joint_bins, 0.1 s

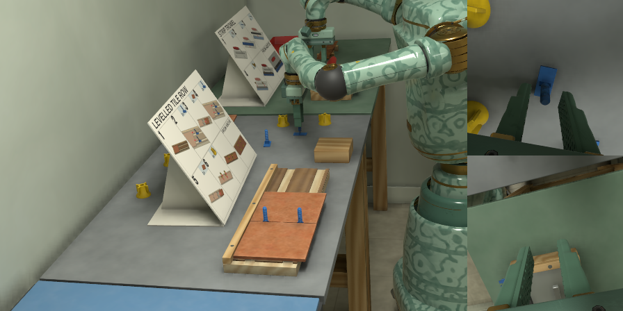R joints 119 59 -94 130 -114 113 -41, 400 -232 147, 0 0 -100, 97 -26 0, 26. L joints 94 11 -85 92 119 -114 104, 486 -9 45, 1 0 -100, 24 97 0, 30. Torso joints 230. Base. Camera 602 2054 799, 4 -92 -38, -99 0 -10

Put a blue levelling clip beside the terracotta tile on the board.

128 128 128 128 128 128 128 61 127 127 128 128 127 129 128 70 128 128 128 128
